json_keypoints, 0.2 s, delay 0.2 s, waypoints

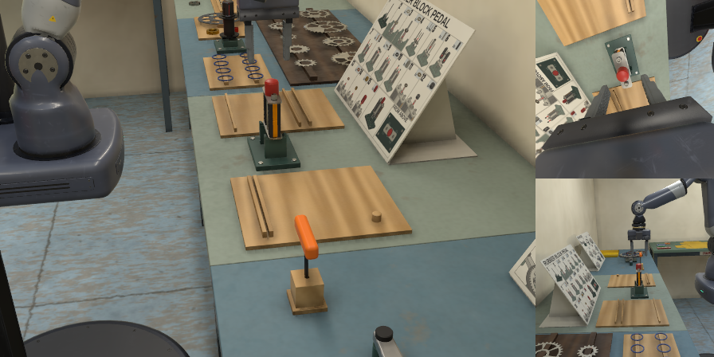R 477 15 1065, 0 0 -100, -100 -1 0, 58. Base. Camera 295 -1205 1456, 13 87 -47, 99 -15 -2
{"arm": {"points": [476.4, 15.5, 1185.5, 515.7, 15.6, 1065.6, 437.8, 15.1, 1065.3]}, "base": [0.0, 0.0, 0.000]}

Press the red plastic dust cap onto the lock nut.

{"arm": {"points": [461.8, 13.8, 1230.3, 506.2, 14.2, 1110.3, 417.3, 14.3, 1110.4]}, "base": [0.1, 0.0, 0.000]}
